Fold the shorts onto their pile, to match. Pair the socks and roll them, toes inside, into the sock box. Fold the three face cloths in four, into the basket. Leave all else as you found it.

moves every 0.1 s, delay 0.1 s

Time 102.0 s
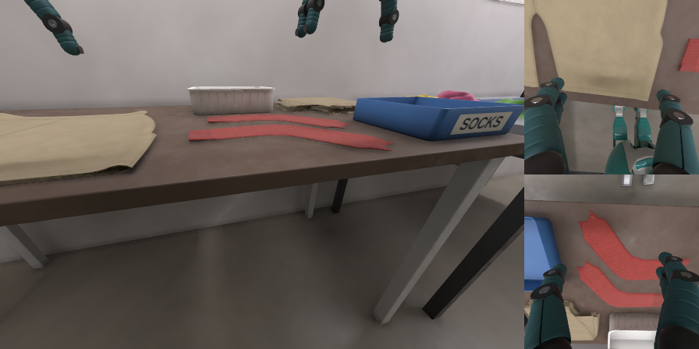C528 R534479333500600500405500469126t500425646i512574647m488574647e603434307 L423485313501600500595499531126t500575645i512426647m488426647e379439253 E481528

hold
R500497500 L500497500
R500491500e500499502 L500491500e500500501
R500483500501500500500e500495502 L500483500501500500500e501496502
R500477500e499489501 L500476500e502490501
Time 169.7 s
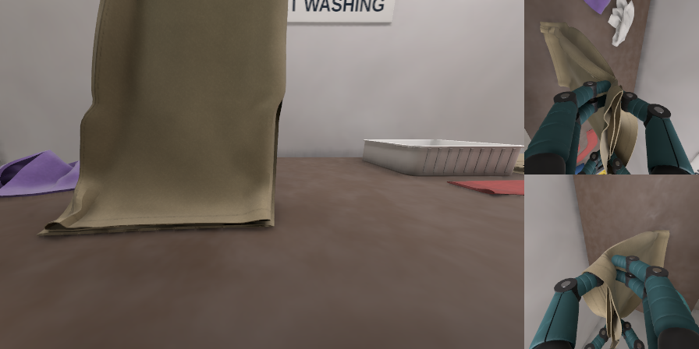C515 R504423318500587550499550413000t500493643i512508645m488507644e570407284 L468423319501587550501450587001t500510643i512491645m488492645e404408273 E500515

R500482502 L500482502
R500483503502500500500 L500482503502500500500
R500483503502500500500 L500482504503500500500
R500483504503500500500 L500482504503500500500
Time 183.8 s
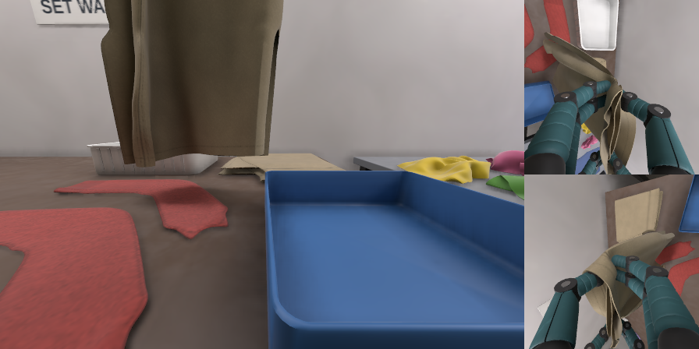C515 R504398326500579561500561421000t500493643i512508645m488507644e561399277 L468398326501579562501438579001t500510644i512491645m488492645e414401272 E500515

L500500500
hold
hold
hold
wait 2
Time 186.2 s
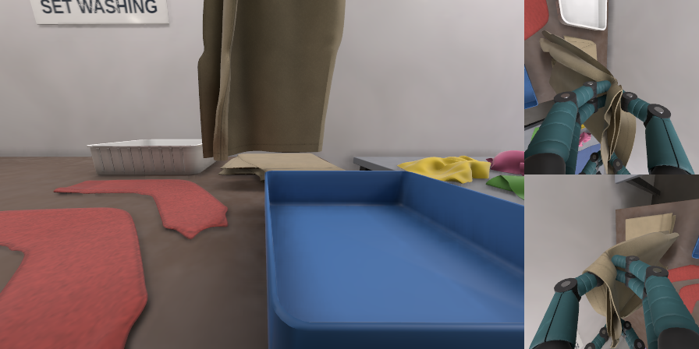C515 R536399343500576565499565424000t500493643i512508645m488507644e583407279 L500399343501576565501435576001t500510644i512491645m488492645e446400278 E500515

R522501516 L522500516502500500500
R518501515501500500500 L518500515
R512501514502500500500 L512500514502500500500
R508502513 L508500512
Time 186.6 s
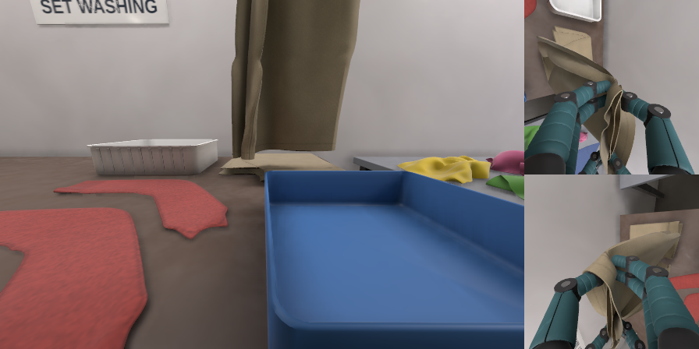C515 R544399349500575566499566425000t500493643i512508645m488507644e586409279 L507399349500575566501434575001t500510644i512491645m488492645e458402278 E500515

R504503512502500499500 L504502512502500500500
R501505512 L501505512
R500507513502500500500 L500508513502500500500
R499509512 L500509512502500500500
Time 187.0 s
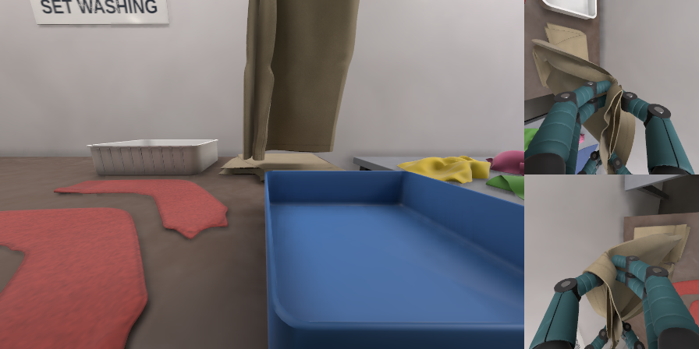C515 R545401355501573568500568427000t500493643i512508645m488507644e587411281 L509401355500573568501432573001t500510644i512491645m488492645e460404280 E500515

R500508509502500500500 L500507509502500500500
R500505506 L500505506
R500502502 L500502503501500500500
hold
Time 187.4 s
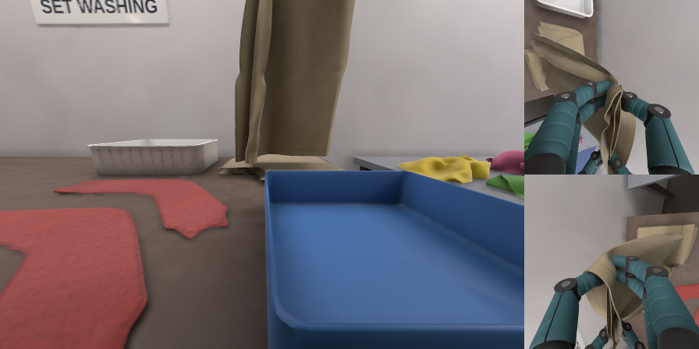C515 R545404358501572569500569428000t500493643i512508645m488507644e587412282 L509404358500572569501431572001t500510644i512491645m488492645e459405281 E500515

hold
R500500500
hold
hold
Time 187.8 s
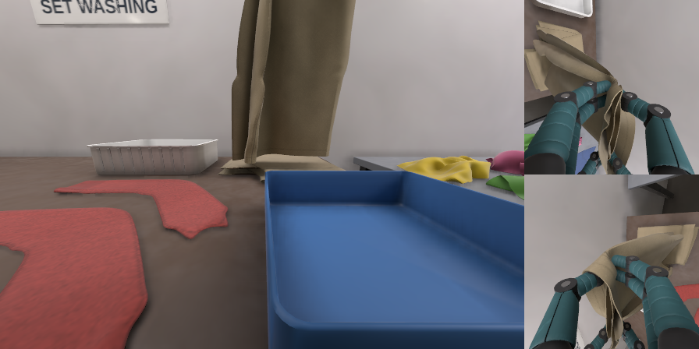C515 R545404358501572569500569428000t500493643i512508645m488507644e587412282 L509404358500572569501431572001t500510644i512491645m488492645e459405281 E500515

hold
hold
hold
hold
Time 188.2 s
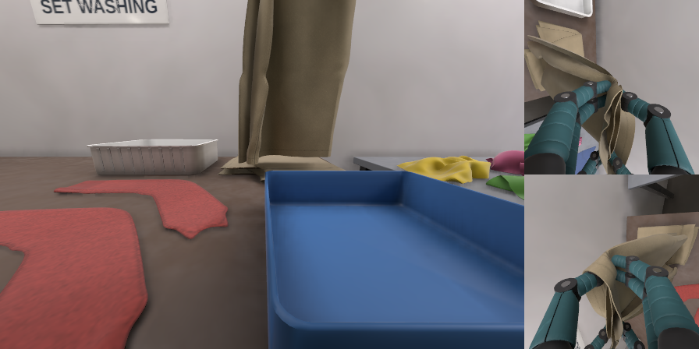C515 R545404358501572569500569428000t500493643i512508645m488507644e588412282 L509404358500572569501431572001t500510644i512491645m488492645e459405281 E500515

hold
hold
hold
hold
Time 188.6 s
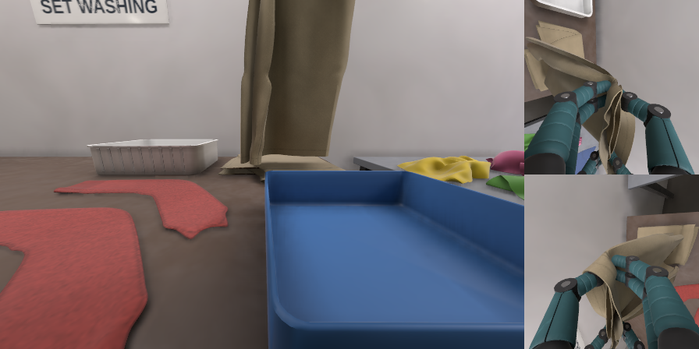C515 R545404358501572569500569428000t500493643i512508645m488507644e588412282 L509404358500572569501431572001t500510644i512491645m488492645e459405281 E500515

hold
hold
hold
hold
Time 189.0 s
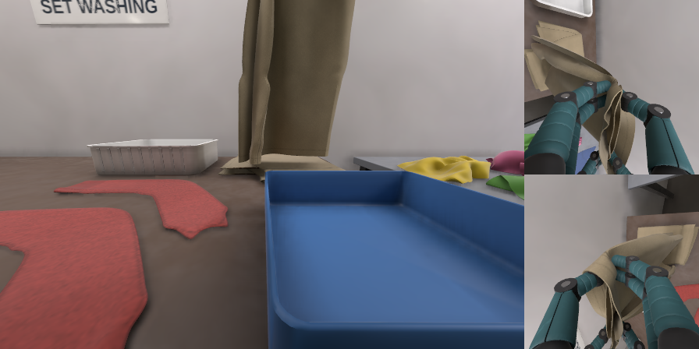C515 R545404358501572569500569428000t500493643i512508645m488507644e588412282 L509404358500572569501431572001t500510644i512491645m488492645e459405281 E500515

hold
hold
hold
hold
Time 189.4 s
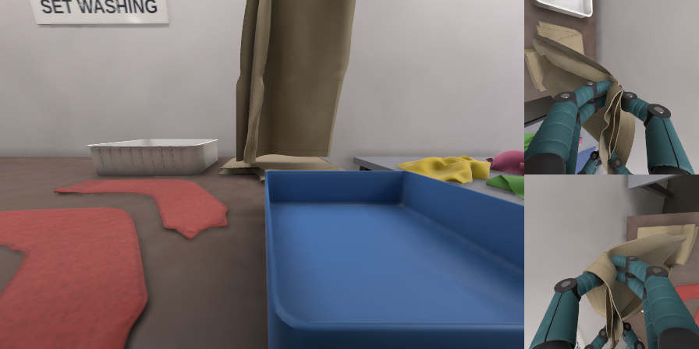C515 R545404358501572569500569428000t500493643i512508645m488507644e587412282 L509404358500572569501431572001t500510644i512491645m488492645e459405281 E500515

hold
hold
hold
hold
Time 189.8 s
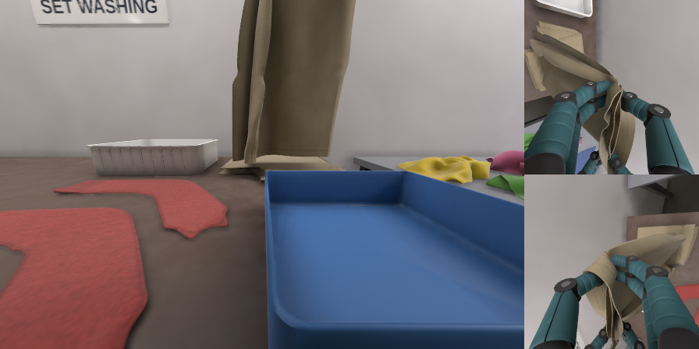C515 R545404358501572569500569428000t500493643i512508645m488507644e587412282 L509404358500572569501431572001t500510644i512491645m488492645e459405281 E500515

hold
hold
hold
hold
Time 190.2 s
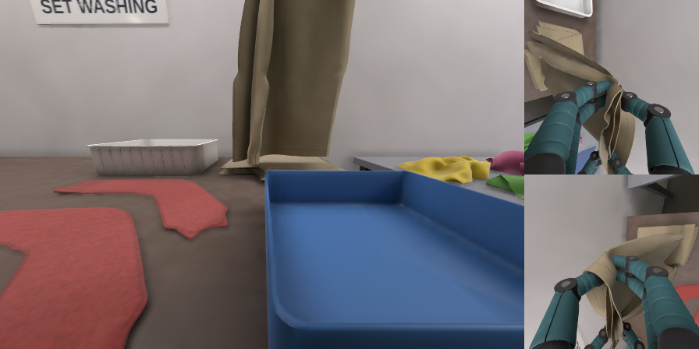C515 R545404358501572569500569428000t500493643i512508645m488507644e587412282 L509404358500572569501431572001t500510644i512491645m488492645e459405281 E500515

hold
hold
hold
hold
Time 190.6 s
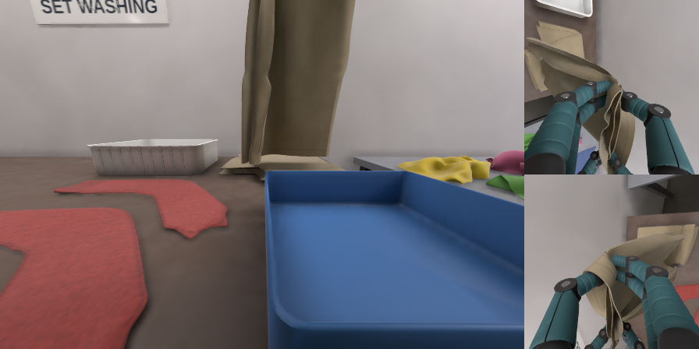C515 R545404358501572569500569428000t500493643i512508645m488507644e587412282 L509404358500572569501431572001t500510644i512491645m488492645e459405281 E500515

hold
hold
hold
hold
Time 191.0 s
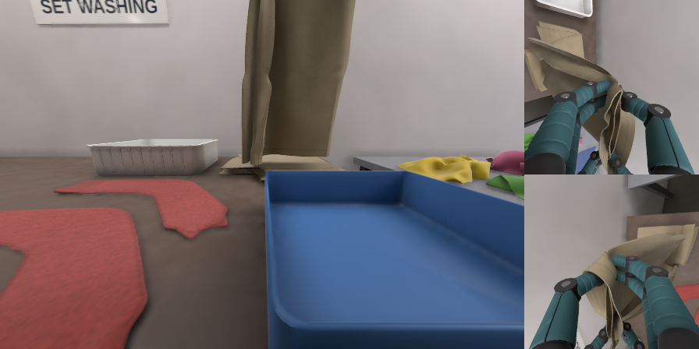C515 R545404358501572569500569428000t500493643i512508645m488507644e587412282 L509404358500572569501431572001t500510644i512491645m488492645e459405281 E500515

hold
hold
hold
hold
